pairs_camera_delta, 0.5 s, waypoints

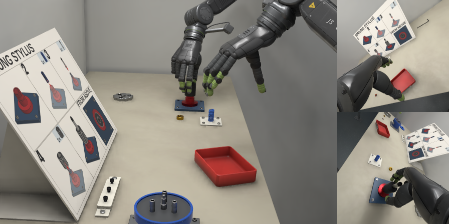R 66 -80 1335, -3 94 33, -36 30 -88, 49, tips 15 15 124, 23 79 125, 6 79 125, -10 40 66, -21 40 60. L 142 -51 931, -2 94 33, 99 -1 12, 96, tips 15 12 123, 21 -106 124, 4 -106 125, -13 -107 122, -28 -104 102. Base. Camera 427, 3 -94 -33

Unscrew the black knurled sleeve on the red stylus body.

R: position x=+1 y=+0 z=-2 rotation rx=-1.4 ry=+31.5 rz=+10.8 grip=-1 thumb thumb_x=+0 thumb_y=+1 thumb_z=+0 index index_x=+0 index_y=+0 index_z=+0 middle middle_x=+0 middle_y=+0 middle_z=+0 ring ring_x=+0 ring_y=+0 ring_z=-1 little little_x=+0 little_y=+0 little_z=+0 | L: position x=+0 y=+0 z=-1 rotation rx=+0.1 ry=+0.0 rz=+0.0
